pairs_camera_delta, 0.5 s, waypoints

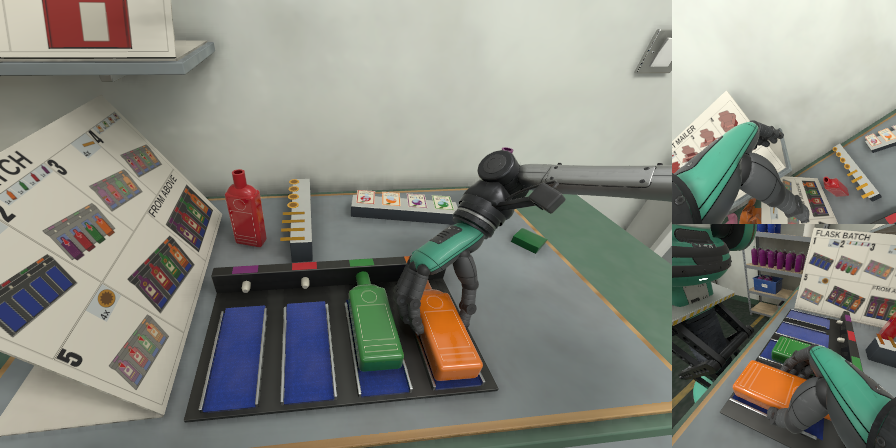R 148 135 443, 5 99 11, -99 6 -12, 52, tips 15 14 124, 20 81 125, 4 81 125, -12 81 122, -28 80 109. L -128 -284 282, -4 65 76, 9 76 -65, 96, tips 15 12 123, 21 -106 124, 4 -106 125, -13 -107 122, -28 -104 102. Base. Head -6 29. Camera 425, 1 -80 -60

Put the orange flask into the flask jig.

R: position x=+2 y=-2 z=-1 rotation rx=-0.1 ry=+0.2 rz=-0.3 grip=-14 thumb thumb_x=+2 thumb_y=+31 thumb_z=-7 index index_x=+0 index_y=-16 index_z=-2 middle middle_x=+0 middle_y=-10 middle_z=-2 ring ring_x=+0 ring_y=-4 ring_z=+0 little little_x=+0 little_y=-2 little_z=+0 | L: position x=+0 y=+0 z=+0 | base forward=+0 left=+0 turn_left=+0.0 | head pan=-0.7 tilt=+0.2
